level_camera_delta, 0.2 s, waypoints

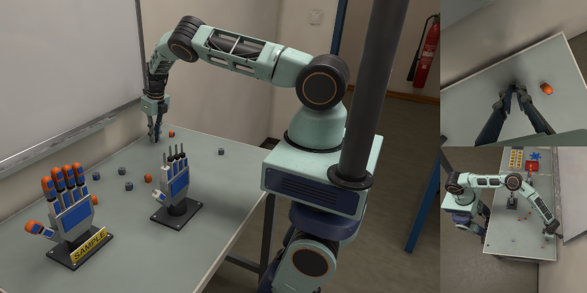R -258 620 1205, -12 99 10, 62 0 78, 13. Base. Camera 644, 0 48 88, 100 -1 0

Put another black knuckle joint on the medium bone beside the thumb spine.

R500490500500501500487 B500499500
